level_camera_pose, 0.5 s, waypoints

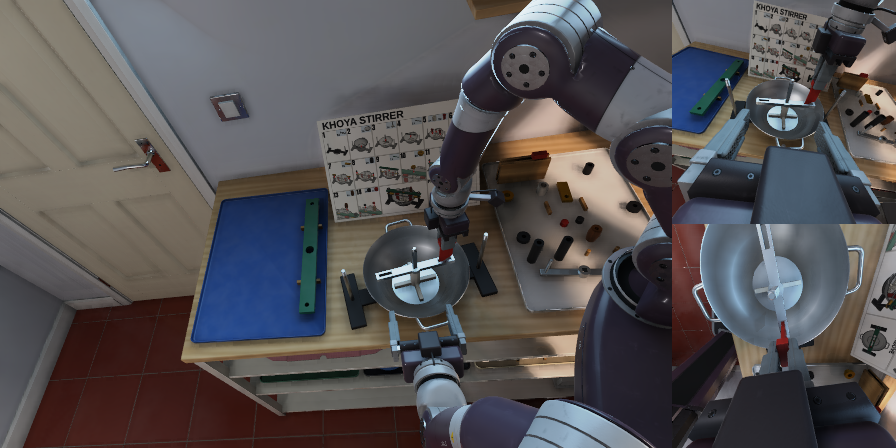R 112 751 473, 0 100 0, -19 0 98, 15. L 34 709 283, -5 40 91, 100 0 5, 94. Base. Camera 937, -14 80 58, 98 18 0
R528688368500600500481500598015 L509677321495540591600500505094 B500500500

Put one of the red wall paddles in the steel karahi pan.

R528690368500600500482500598000
